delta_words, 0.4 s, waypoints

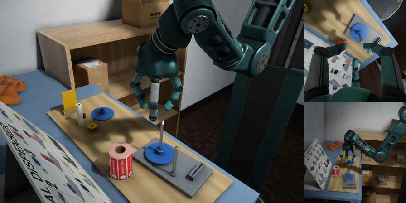R 18 297 470, 0 100 0, 81 0 -58, 50, tips 0 -34 152, 28 16 152, -28 16 152. Camera 1344, 2 51 86, 100 -4 0

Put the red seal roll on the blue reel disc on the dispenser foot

R left 82 down 63 near 43 ccw 3 open 30t500486500i513508500m487508500
